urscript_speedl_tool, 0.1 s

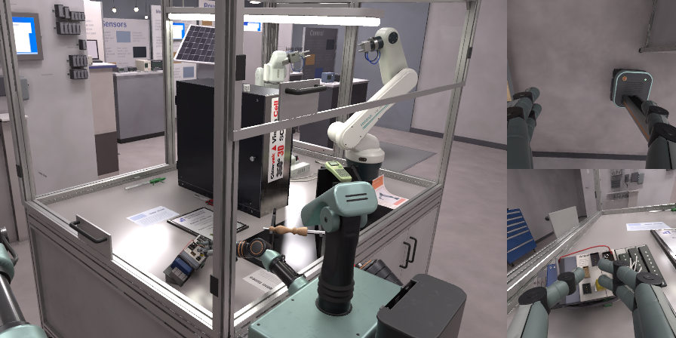R -155 793 1429, -89 23 40, 42 7 90, 16, tips 0 -17 146, 12 16 147, -12 16 146. L -363 515 503, 0 100 0, 66 0 75, 126, tips 0 75 145, 12 -74 147, -12 -74 147. Camera 896, 1 32 95, 100 -4 0

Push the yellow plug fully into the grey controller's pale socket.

speedl(in_tool([-0.007, -0.002, 0.010, 0.00, 0.00, 0.00]), a=5) # right
rq_move(213) # right
set_thumb([0.000, 0.000, 0.000]) # right
set_index([0.000, 0.000, 0.000]) # right
set_middle([0.000, 0.000, 0.000]) # right
speedl(in_tool([0.000, 0.000, 0.000, 0.00, 0.00, 0.00]), a=5) # left
rq_move(0) # left
set_thumb([0.000, 0.000, 0.000]) # left
set_index([0.000, 0.000, 0.000]) # left
set_middle([0.000, 0.000, 0.000]) # left
